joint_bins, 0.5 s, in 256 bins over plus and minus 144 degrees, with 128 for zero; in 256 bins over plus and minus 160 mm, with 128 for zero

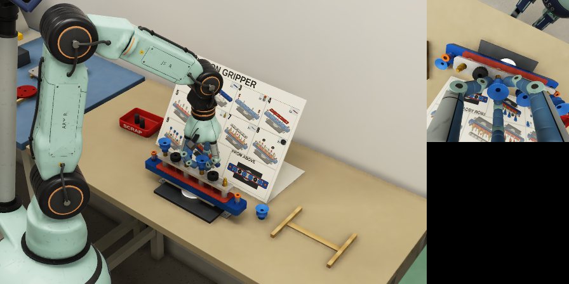R joints 11 -6 121 3 55 -109, 327 -60 985, 0 1 -100, -11 99 1, 22, tips 0 -19 145, 17 10 146, -16 10 145. Torso joints 191. Base. Camera -428 -1112 1966, 49 65 -58, 81 -59 2

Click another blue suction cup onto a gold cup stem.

128 129 129 128 127 128 13 128 131 127 125 126 126 130 126 126 128 128 128 128
